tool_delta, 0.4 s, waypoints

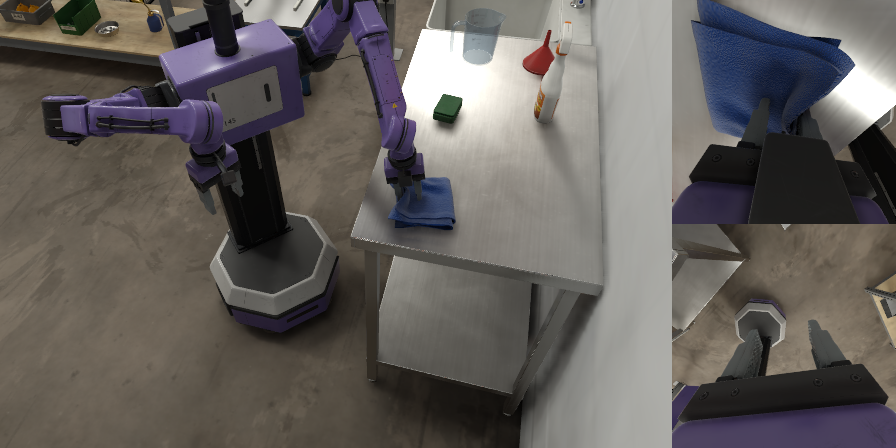R -287 829 776, 0 100 0, -72 0 -70, 62. L 136 1021 943, 17 99 -1, -98 17 5, 38. Camera 1951, -4 77 64, 100 5 0

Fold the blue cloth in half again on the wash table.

R500500500 L500516500511500500477
